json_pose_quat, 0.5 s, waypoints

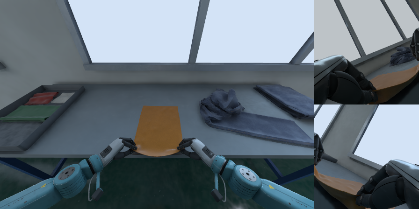R 415 -106 48, 39 60 -70, 68 31 66, 0, tips 17 41 125, 22 50 126, 7 48 126. L 417 105 47, 39 -60 -69, -68 32 -66, 0, tips 17 -39 125, 22 -48 125, 7 -49 126. Base. Head 0 40. Camera 181 0 502, 77 0 -64, 0 -100 0
{"right": {"position": [0.415, -0.106, 0.048], "rotation": [0.032, 0.438, 0.810, 0.389], "gripper": 0.000, "thumb": [0.017, 0.041, 0.125], "index": [0.022, 0.050, 0.126], "middle": [0.007, 0.048, 0.126]}, "left": {"position": [0.417, 0.105, 0.047], "rotation": [0.032, -0.434, 0.812, -0.389], "gripper": 0.000, "thumb": [0.017, -0.039, 0.125], "index": [0.022, -0.048, 0.125], "middle": [0.007, -0.049, 0.126]}, "base": [0.000, 0.000, 0.000], "head": [0.000, 0.699]}

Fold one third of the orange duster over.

{"right": {"position": [0.438, -0.110, 0.068], "rotation": [-0.105, 0.465, 0.829, 0.291], "thumb": [0.018, 0.072, 0.110], "index": [0.019, 0.030, 0.116], "middle": [0.005, 0.036, 0.119]}, "left": {"position": [0.439, 0.106, 0.067], "rotation": [-0.108, -0.461, 0.830, -0.294], "thumb": [0.019, -0.071, 0.110], "index": [0.019, -0.028, 0.115], "middle": [0.005, -0.038, 0.120]}}
